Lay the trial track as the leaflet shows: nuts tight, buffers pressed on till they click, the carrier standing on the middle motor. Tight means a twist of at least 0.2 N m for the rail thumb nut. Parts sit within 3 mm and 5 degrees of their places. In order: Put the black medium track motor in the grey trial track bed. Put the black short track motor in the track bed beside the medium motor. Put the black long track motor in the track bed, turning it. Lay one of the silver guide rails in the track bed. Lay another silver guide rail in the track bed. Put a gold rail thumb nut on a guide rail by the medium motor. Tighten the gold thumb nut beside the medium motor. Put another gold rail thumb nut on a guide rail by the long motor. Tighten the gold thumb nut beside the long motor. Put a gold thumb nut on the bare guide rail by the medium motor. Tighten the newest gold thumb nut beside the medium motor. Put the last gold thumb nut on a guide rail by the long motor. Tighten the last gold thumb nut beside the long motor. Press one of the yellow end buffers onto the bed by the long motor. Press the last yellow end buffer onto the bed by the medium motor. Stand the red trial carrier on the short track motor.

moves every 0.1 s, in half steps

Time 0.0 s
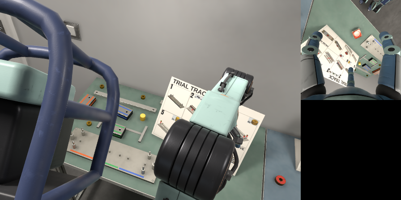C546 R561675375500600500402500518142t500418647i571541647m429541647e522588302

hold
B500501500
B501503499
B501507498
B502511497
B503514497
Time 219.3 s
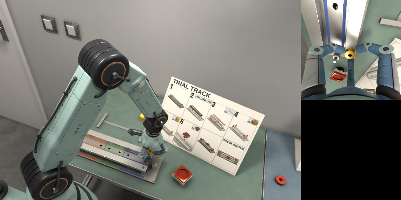C546 R513741403499600500567501575030t500476634i522510633m482510633e475604378

Rm504498500
Ri499502500m504497500
Rm504497500
Rt500502499i498500500m501499499
Rt500504498i495498498m504498497
Rt500506497i493496496m506496495
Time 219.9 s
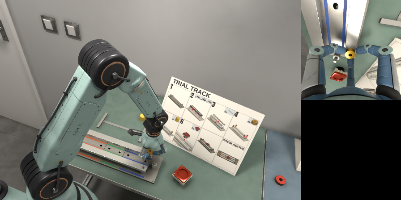C546 R513741403499600500567501575024t500479632i518511632m485509633e475604378

hold
Rm507496495
Rt500504498i497498498m508496495
Ri496498498m508495494
R500500500
hold
Rt500503498i497498498m507496495
Rt500502499i499499499m505497496
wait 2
R500498500500504500500
R500498500500512500500
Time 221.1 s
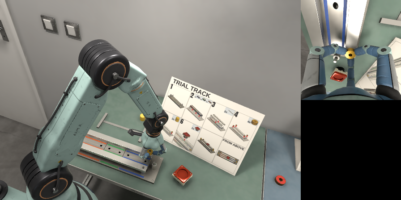C546 R513741402499600500567501574021t500480631i516509630m485508632e475604378

R500500500500518500500t500504499i496498499m507496497
R500500500500522500500
R500500500500522500500m505497498
R500500500500522500500t500504498
R500500500500522500500i496498498
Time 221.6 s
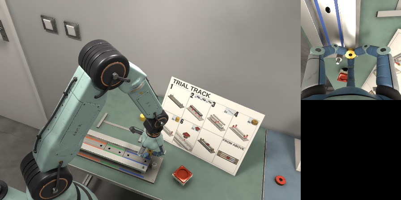C546 R513741402499600500580501560019t500480632i516509631m487508632e475604378

R500500500500522500500
R500500500500520500500
R500500500500520500500
R500500500500522500500
R501500502500522500500
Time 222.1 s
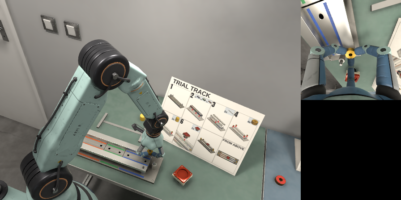C546 R513741402499600501591501542019t500481632i516509631m487508632e475604378

R500500500498522501500
R500500500498522501500
R500500500500522500500
R500500500500520500500
R500500500500520500500
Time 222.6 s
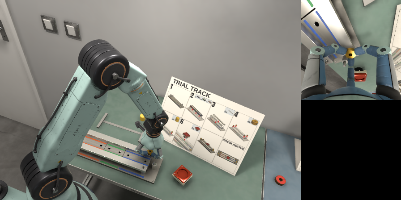C546 R513741402498600500597501523019t500481632i516509631m487508632e475604378

R500500500500522500500m504497498
R500500500500522500500
R500500500500522500500
R500500500500522500500
R500500500500522500500
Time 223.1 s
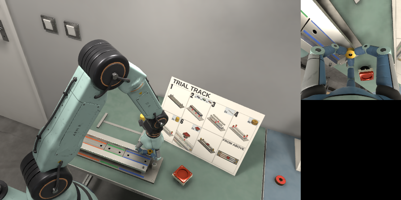C546 R513741402499600501600501503019t500481632i516509631m487508632e475604378

R500500500500522500500
R500500500500520500500
R500500500500518500500
hold
hold
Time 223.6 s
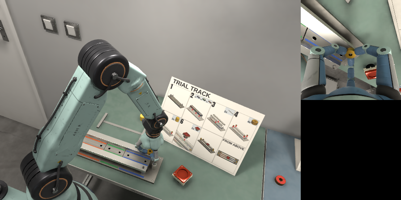C546 R513741402499600501599501487019t500481632i516509631m487508632e475604378

R500500500500502500500
R498500501500524500500
R498500501498552501500i495497497
R498500501498566501500
R498502501500570500500
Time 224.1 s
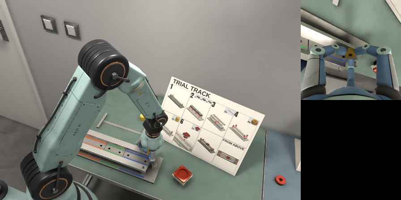C546 R512741402499600500590501456019t500481632i516509631m487508632e475604378

R497500499500570500500t500505497i494496496m505496497
R497500499500568500500t500506497i493496496m506496497
R498500501500570500500t500505497i494497496m505496497
R498500501500572500500t500506497i493496496m506496497
R500500500500570500500i493496495m506495496
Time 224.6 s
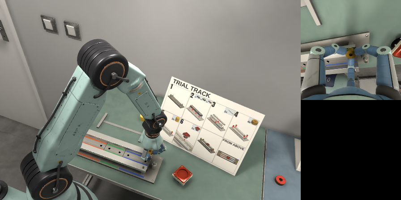C546 R512741402499600501544501410019t500481632i516509631m487508632e475603378

R500500500500570500500t500506496
R500500500498570501500m506496496
R498500501498570501500t500505497i494496496m505497497
R499500503500570500500t500504497i495497497m503498498
R501500502500570500500
